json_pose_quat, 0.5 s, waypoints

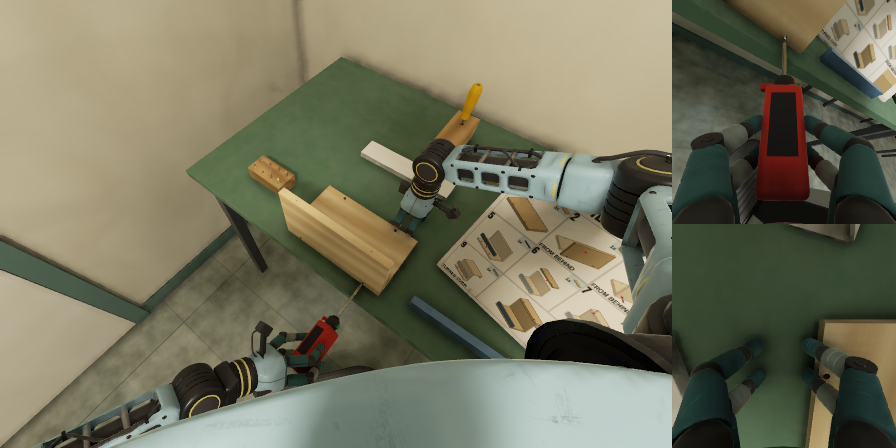R 466 -286 18, 0 0 -100, -64 77 0, 39, tips 19 -28 131, 19 27 131, -19 27 131, -19 -28 131. L 218 15 9, 19 -80 -57, -64 -54 55, 34, tips 19 24 130, 19 -26 131, -19 -25 131, -19 25 131. Base. Head -12 59. Camera 119 -15 668, 50 -11 -86, -21 -98 0
{"right": {"position": [0.466, -0.286, 0.018], "rotation": [0.001, -0.340, 0.940, 0.000], "gripper": 0.039, "thumb": [0.019, -0.028, 0.131], "index": [0.019, 0.027, 0.131], "middle": [-0.019, 0.027, 0.131], "ring": [-0.019, -0.028, 0.131]}, "left": {"position": [0.218, 0.015, 0.009], "rotation": [0.400, 0.844, -0.265, 0.238], "gripper": 0.034, "thumb": [0.019, 0.024, 0.130], "index": [0.019, -0.026, 0.131], "middle": [-0.019, -0.025, 0.131], "ring": [-0.019, 0.025, 0.131]}, "base": [0.000, 0.000, 0.000], "head": [-0.214, 1.028]}

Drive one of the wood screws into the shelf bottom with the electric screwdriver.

{"right": {"position": [0.462, -0.279, 0.015], "rotation": [0.000, -0.342, 0.940, 0.001], "gripper": 0.060, "index": [0.019, 0.048, 0.132], "middle": [-0.019, 0.051, 0.131], "ring": [-0.019, -0.029, 0.131]}, "left": {"position": [0.225, 0.009, 0.012], "rotation": [0.401, 0.841, -0.267, 0.246], "gripper": 0.020, "thumb": [0.019, -0.011, 0.110], "index": [0.019, 0.026, 0.095], "middle": [-0.019, 0.025, 0.094], "ring": [-0.019, -0.026, 0.095]}}
